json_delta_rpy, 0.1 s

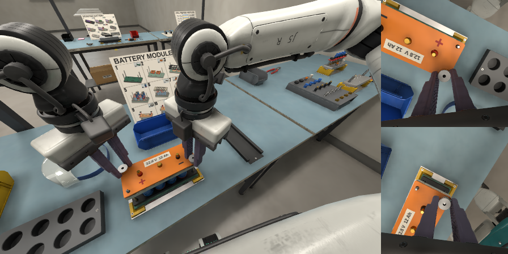R 324 -82 120, 0 1 -100, -86 -51 -1, 23. L 349 104 119, 0 0 -100, -71 70 -1, 24. Base. Camera 148 -23 426, 67 -20 -71, -28 -96 0

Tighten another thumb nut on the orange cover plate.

{"right": {"position": {"x": 0.5, "y": 0.3, "z": -0.1}, "rotation": {"roll": 0.3, "pitch": 0.1, "yaw": -12.1}, "grip": 0.10}, "left": {"position": {"x": 0.0, "y": 0.4, "z": -0.5}, "rotation": {"roll": -0.1, "pitch": 0.0, "yaw": -11.9}, "grip": 0.10}}
